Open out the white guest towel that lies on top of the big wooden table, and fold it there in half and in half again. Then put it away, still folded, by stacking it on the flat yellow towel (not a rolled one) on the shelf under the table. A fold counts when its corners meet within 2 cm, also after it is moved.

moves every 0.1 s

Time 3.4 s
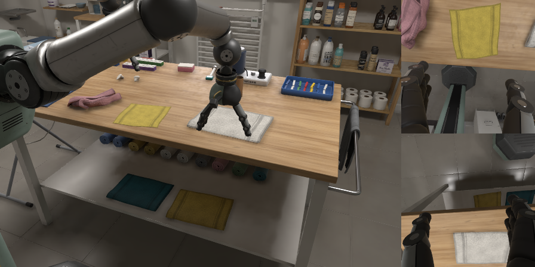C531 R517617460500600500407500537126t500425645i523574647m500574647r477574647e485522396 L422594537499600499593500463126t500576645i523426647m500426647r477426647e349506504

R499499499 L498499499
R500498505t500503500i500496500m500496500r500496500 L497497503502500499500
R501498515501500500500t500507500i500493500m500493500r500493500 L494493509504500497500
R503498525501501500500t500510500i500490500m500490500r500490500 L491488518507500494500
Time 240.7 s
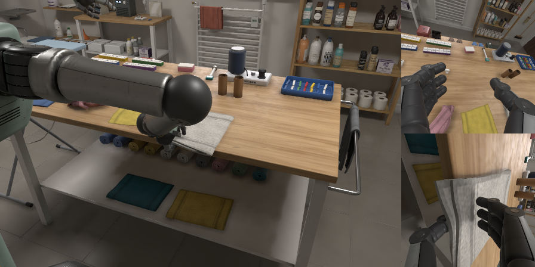C531 R476650499527566570524425561033t500472645i523522647m500523647r477523647e492562389 L398554597549555568587480454076t500548645i523454647m500454647r477454647e293499523

R499490502491500503500t500507498i500499499m500496499r500497499
R500491503489500504500t500509498i500498499m500497499r500497499
R501493504488500505500t500507499r500498500
R502494504487500505500t500505499i500498500m500498499r500498500
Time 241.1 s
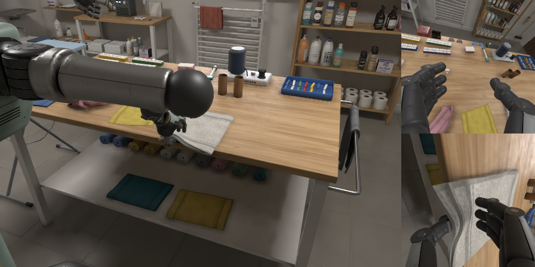C531 R476647500522577559528437572024t500478644i523520646m500519646r477520646e493560394 L398554597549555568587480454076t500548645i523454647m500454647r477454647e293499523

R502494505486500505500t500504499i500498500m500497499r500498500
R501496505486500505500t500504499i500497500m500497500r500497500
R501497504487500504500t500497501i500502501m500502501r500501501
R501498502492500502500t500500501i500500501m500501500r500500501
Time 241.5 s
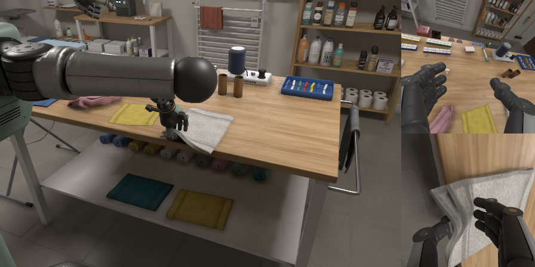C531 R477646502516589543533454583018t500481643i523519646m500517646r477518646e495558406 L398554597549555568587480454076t500548645i523454647m500454647r477454647e293499523

Rt500498502i500501501m500503501r500502501
Rt500499501r500501500
hold
hold
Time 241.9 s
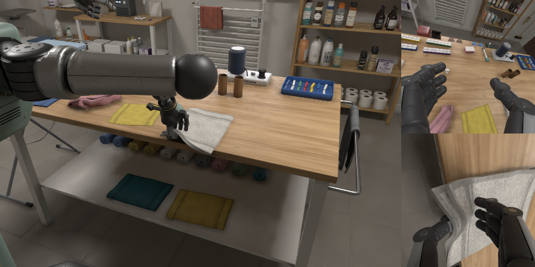C531 R478646502516590541533456584023t500479645i523520647m500519647r477520647e495557408 L398554597549555568587480454076t500548645i523454647m500454647r477454647e293499523

hold
R499499500496500501500t500502500i500497500m500497500r500497500
R499499500492500503500t500505500i500494500m500495500r500495500
R499499500490500504500m500495500r500495500
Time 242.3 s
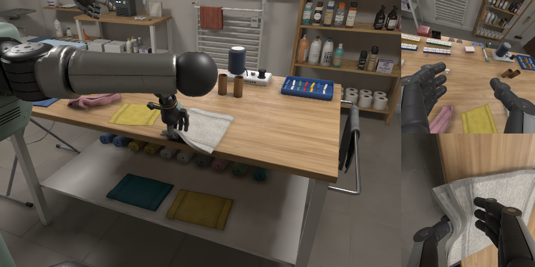C531 R478646502514593535534462586020t500480645i523517647m500518647r477518647e496557412 L398554597549555568587480454076t500548645i523454647m500454647r477454647e293499523

R499500500490500504500t500505500i500494500m500494500r500495500
R499500501490500504500t500505500i500494500m500494500r500495500
R500499501489500504500t500505500i500494500m500494500r500495500
R500498502489500503500t500505500i500494500m500494500r500495500
